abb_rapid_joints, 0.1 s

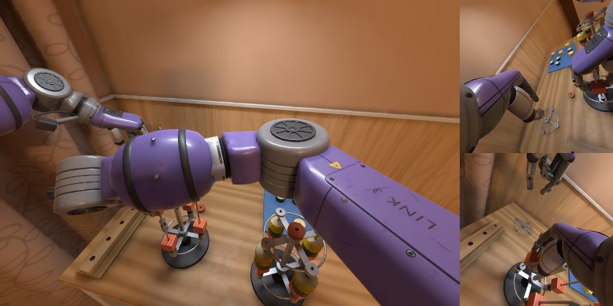R joints 101 -14 -95 88 53 -100 110, 398 192 170, 4 -2 -100, 98 -17 4, 23, tips 15 28 124, 23 66 125, 6 66 125, -10 43 56. L joints -55 120 64 81 139 -56 -64, 524 261 261, 13 -10 -99, -36 92 -14, 10, tips 15 -29 124, 15 -65 125, 7 -43 74, -10 -40 66. Torso joints 520. Base. Camera 115 0 533, 82 0 -57, 0 -100 0
T_ROB_R: MoveAbsJ [101.4,-14.3,-95.2,87.9,53.0,-100.3,110.3], vmax, fine, tool0;
T_ROB_R: g_MoveTo 23.3;
T_ROB_R: Set_thumb [15.2,27.8,124.3];
T_ROB_R: Set_index [23.4,66.0,124.8];
T_ROB_R: Set_middle [6.1,66.3,125.3];
T_ROB_R: Set_ring [-10.0,43.2,56.0];
T_ROB_L: MoveAbsJ [-54.8,120.5,64.3,81.3,138.7,-56.4,-63.6], vmax, fine, tool0;
T_ROB_L: g_MoveTo 9.6;
T_ROB_L: Set_thumb [15.0,-29.4,124.3];
T_ROB_L: Set_index [15.2,-64.7,125.5];
T_ROB_L: Set_middle [6.5,-43.3,74.0];
T_ROB_L: Set_ring [-9.8,-40.3,66.1];
Set_torso [519.5];
Set_base [0.0,0.0,0.0];

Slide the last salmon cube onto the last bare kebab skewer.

T_ROB_R: MoveAbsJ [100.8,-14.3,-95.6,88.0,52.4,-100.2,110.5], vmax, fine, tool0;
T_ROB_R: g_MoveTo 8.4;
T_ROB_R: Set_thumb [16.3,36.9,122.3];
T_ROB_R: Set_index [23.2,61.2,124.4];
T_ROB_R: Set_middle [5.8,62.3,123.7];
T_ROB_R: Set_ring [-10.0,43.3,56.0];
T_ROB_L: MoveAbsJ [-54.7,120.5,64.3,81.4,138.7,-56.5,-63.6], vmax, fine, tool0;
T_ROB_L: Set_thumb [15.1,-28.6,125.0];
T_ROB_L: Set_index [15.2,-64.8,125.1];
T_ROB_L: Set_middle [6.5,-43.4,74.2];
T_ROB_L: Set_ring [-9.9,-40.3,65.5];
Set_base [0.0,0.1,0.0];
